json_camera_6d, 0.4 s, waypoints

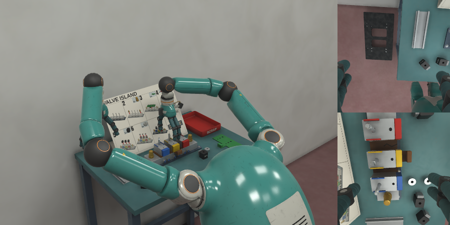R -2 91 1771, 3 90 43, 61 32 -72, 104, tips 0 -61 146, 12 60 147, -12 60 146. L -270 101 1513, 3 90 44, 79 -29 54, 126, tips 0 75 145, 12 -74 147, -12 -74 147. Base. Camera 1007, -3 -90 -44
{"right": {"position": [-0.002, 0.091, 1.771], "rotation": [0.791, -0.285, 0.542, 0.611, 0.324, -0.722], "gripper": 0.104, "thumb": [0.000, -0.061, 0.146], "index": [0.012, 0.060, 0.147], "middle": [-0.012, 0.060, 0.146]}, "left": {"position": [-0.270, 0.101, 1.513], "rotation": [-0.610, -0.331, 0.720, 0.792, -0.285, 0.540], "gripper": 0.126, "thumb": [0.000, 0.075, 0.145], "index": [0.012, -0.074, 0.147], "middle": [-0.012, -0.074, 0.147]}, "base": [0.000, 0.000, 0.000]}

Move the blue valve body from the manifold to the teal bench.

{"right": {"position": [-0.034, 0.127, 1.784], "rotation": [0.791, -0.282, 0.544, 0.612, 0.331, -0.718], "gripper": 0.104, "thumb": [0.000, -0.061, 0.146], "index": [0.012, 0.060, 0.147], "middle": [-0.012, 0.060, 0.147]}, "left": {"position": [-0.270, 0.101, 1.514], "rotation": [-0.610, -0.331, 0.720, 0.792, -0.286, 0.539], "gripper": 0.126, "thumb": [0.000, 0.075, 0.145], "index": [0.012, -0.074, 0.147], "middle": [-0.012, -0.074, 0.147]}, "base": [0.000, 0.000, 0.000]}
